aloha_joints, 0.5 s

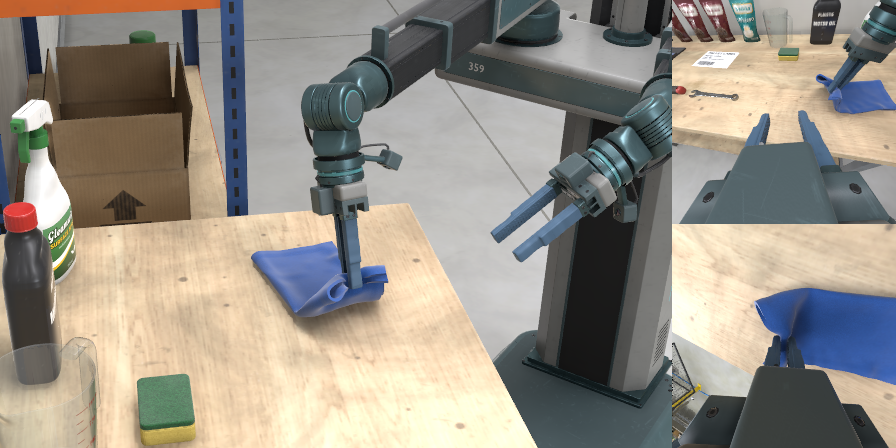R joints -4 142 162 15 -80 34, 792 -59 964, 16 26 -95, -49 -81 -30, 9. L joints 9 56 62 46 -50 -58, 736 147 1066, 73 -44 -53, -52 -85 0, 42. Torso joints 703. Camera 1898 641 1786, -73 -48 -49, -56 83 2
[0.159, 0.056, 0.062, 0.810, -0.865, -1.021, 0.52, -0.069, 0.142, 0.162, 0.256, -1.393, 0.591, 0.11, 0.703]

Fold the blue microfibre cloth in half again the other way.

[0.159, 0.056, 0.062, 0.809, -0.865, -1.020, 0.52, 0.032, 0.121, 0.140, 0.490, -1.313, 0.450, 0.06, 0.703]
